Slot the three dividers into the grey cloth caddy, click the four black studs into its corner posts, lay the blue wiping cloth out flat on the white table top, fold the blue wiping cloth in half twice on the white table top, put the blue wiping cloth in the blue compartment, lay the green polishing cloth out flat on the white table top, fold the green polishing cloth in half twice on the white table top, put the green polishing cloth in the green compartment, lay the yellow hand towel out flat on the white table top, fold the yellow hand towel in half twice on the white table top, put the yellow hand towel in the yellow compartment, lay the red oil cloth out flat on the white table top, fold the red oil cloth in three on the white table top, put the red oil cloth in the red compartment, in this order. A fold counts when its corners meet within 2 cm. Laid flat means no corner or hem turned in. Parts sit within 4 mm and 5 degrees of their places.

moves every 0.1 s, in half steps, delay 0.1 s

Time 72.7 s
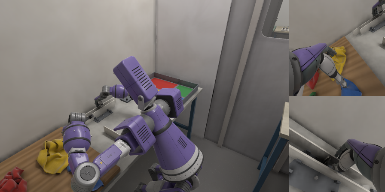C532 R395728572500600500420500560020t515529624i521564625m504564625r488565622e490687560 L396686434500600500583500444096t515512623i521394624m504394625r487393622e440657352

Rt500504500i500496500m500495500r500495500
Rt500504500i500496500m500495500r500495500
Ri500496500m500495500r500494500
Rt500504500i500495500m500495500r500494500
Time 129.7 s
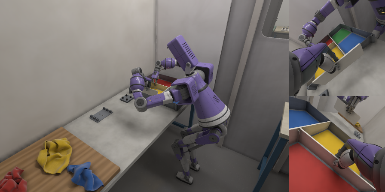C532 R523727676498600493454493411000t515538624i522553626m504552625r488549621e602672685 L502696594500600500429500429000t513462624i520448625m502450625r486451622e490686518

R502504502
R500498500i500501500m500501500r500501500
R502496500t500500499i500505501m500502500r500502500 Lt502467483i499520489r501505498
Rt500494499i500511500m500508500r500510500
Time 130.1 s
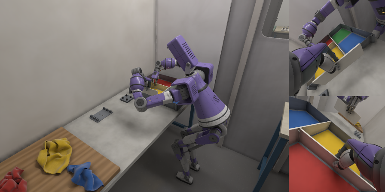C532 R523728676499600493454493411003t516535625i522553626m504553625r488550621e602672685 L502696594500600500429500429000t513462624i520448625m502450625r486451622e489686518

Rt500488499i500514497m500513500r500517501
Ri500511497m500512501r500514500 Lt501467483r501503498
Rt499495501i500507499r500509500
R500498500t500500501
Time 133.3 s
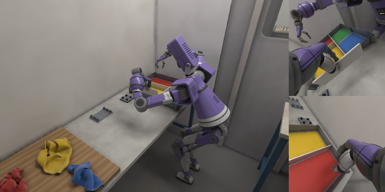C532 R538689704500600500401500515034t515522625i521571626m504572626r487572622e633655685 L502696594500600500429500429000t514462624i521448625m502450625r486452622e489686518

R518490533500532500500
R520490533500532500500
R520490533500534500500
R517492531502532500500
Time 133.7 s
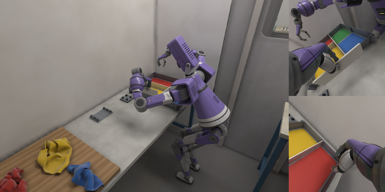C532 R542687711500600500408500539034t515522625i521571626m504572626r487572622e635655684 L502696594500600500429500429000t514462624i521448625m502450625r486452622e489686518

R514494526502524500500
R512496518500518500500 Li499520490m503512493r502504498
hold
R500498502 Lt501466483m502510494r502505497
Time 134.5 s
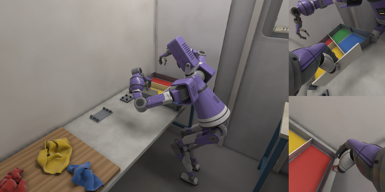C532 R545686717500600500418500557034t515522625i521571626m504572626r487572622e636655684 L502696594500600500429500429000t515462624i520447625m505449625r487453621e489686518

B478503500
B462505500
B451506500
B446506500
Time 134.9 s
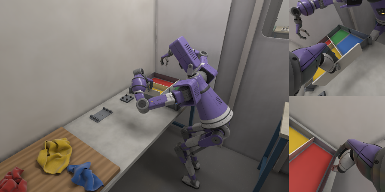C532 R551686711500600500417500556034t515522625i521571626m504572626r487572622e643655678 L508696588501600499429500429000t515462624i520447625m505449625r487452621e496686512

B446506500
B453506500
B463505500
B477503500
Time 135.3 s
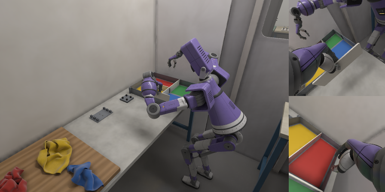C532 R570685695499600500417499556034t515522625i521571626m504572626r487572622e660655663 L526695572500600500429500429000t515462624i520447625m505449625r487452621e513686497

hold
hold
hold
hold
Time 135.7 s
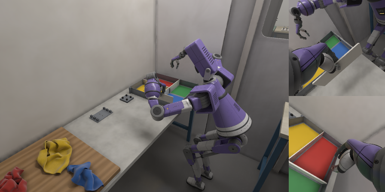C532 R574686691499600500417500556034t515522625i521571626m504572626r487572622e664655659 L530696569500600500429500429000t515462624i520447625m505449625r487452621e518686493

hold
hold
hold
hold
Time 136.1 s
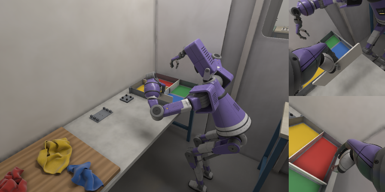C532 R573686692500600500417500556034t515522625i521571626m504572626r487572622e664655659 L530696569500600500429500429000t515462624i520447625m505449625r487452621e517686493

hold
L510502510t502467483
L520504524
L530506541
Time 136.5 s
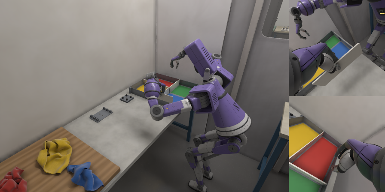C532 R573686691500600500417500556034t515522625i521571626m504572626r487572622e664655659 L531696569500600500429500429000t515462624i520447625m505449625r487452621e517687494

L535506547
L542508550
L547506553
L545506554
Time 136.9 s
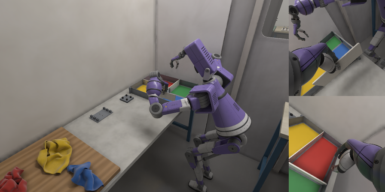C532 R573686692500600500417500556034t515522625i521571626m504572626r487572622e664655659 L538697579500600499429500429000t515462624i520447625m505449625r487452621e517688503

L541506554
L539506555
L537504555
L535506556
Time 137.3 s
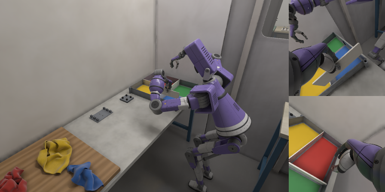C532 R573686692500600500417500556034t515522625i521571626m504572626r487572622e664655659 L548699591500600499429499429000t515462624i520447625m505449625r487452621e518689515

L535506556
L539506557
L541504556e514490552
L540500552502502502500
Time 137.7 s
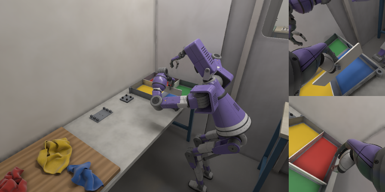C532 R573686691500600500417500556034t515522625i521571626m504572626r487572622e664655659 L556700604500600499429499429000t515462624i520447625m505449625r487452621e521688528

L538500551
L540504552
L545508554
L544510552
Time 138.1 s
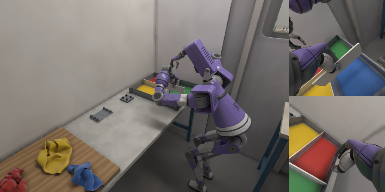C532 R573686691500600500417500556034t515522625i521571626m504572626r487572622e664655659 L564701615500600500429499430000t515462624i520447625m505449625r487452621e525686539

L540508552
L540508552
L540506551
L532504544
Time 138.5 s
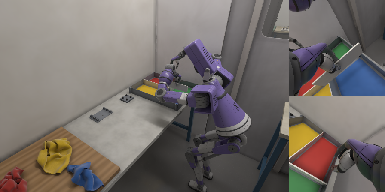C532 R573686692500600500417500556034t515522625i521571626m504572626r487572622e664655659 L574703627500600499429499430000t515462624i520447625m505449625r487452621e531685550

L522502532e513482522
L510500516
hold
L500500500
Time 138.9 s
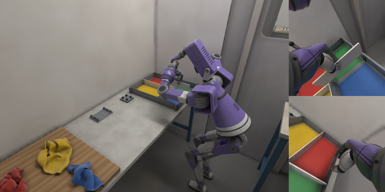C532 R573686692500600500417500556034t515522625i521571626m504572626r487572622e664655659 L579704634499600500429499430000t515462624i520447625m505449625r487452621e535682556

hold
hold
L500502500e497494497
L498504502502502498500
L500506502e495492495
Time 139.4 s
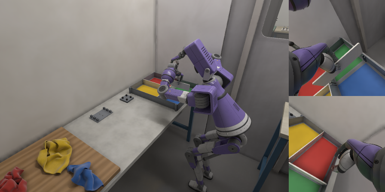C532 R573686692500600500417500556034t515522625i521571626m504572626r487572622e664655659 L579704634500600500429500430000t515462624i520447625m505449625r487452621e535682555

L502510502502502498500
L500508502502504498500
L500510500501504496500
L500510500
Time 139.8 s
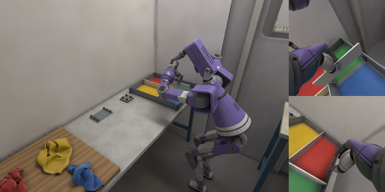C532 R573686691500600500417500556034t515522625i521571626m504572626r487572622e664654659 L579706635501600501427502432000t515462624i520447625m505449625r487452621e534682555

L500510500502502498500
L500510500
L500508500500502500500
L500510500
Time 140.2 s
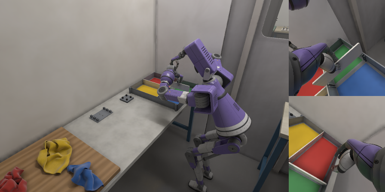C532 R573686692500600500417500556034t515522625i521571626m504572626r487572622e664654659 L579708635504600502426504433000t515462624i520447625m505449625r487452621e534684554

L500510498
L500508498e495498497
L500506500
L500502500
